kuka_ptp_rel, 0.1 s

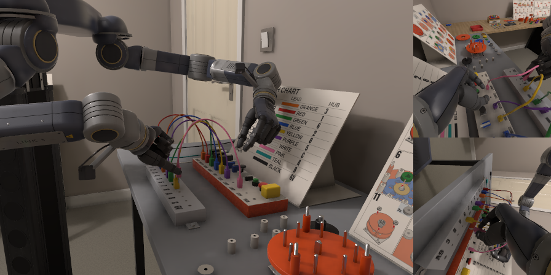R joints 96 58 -104 118 106 -58 -127, 377 -153 88, 67 38 -63, -50 87 -1, 0, tips 15 35 124, 16 56 125, 7 45 63, -10 43 56, -22 42 51. L joints 17 82 -90 54 130 -64 -25, 530 -44 123, -50 -28 -82, -49 87 0, 9, tips 15 -30 124, 16 -64 126, 6 -44 72, -10 -41 64, -22 -39 57. Torso joints 516. Base. Camera 554 -814 316, -15 96 -22, 99 15 0

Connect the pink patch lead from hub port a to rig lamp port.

R: PTP_REL {A1 0.18, A2 -0.38, A3 -0.52, A4 -0.48, A5 -0.19, A6 0.05, A7 -0.65}
L: PTP_REL {A1 1.78, A2 -0.06, A3 -0.01, A4 1.92, A5 -0.32, A6 -0.03, A7 0.27}
L: SET_middle({middle_x 0.3, middle_y 0.5, middle_z 1.6})
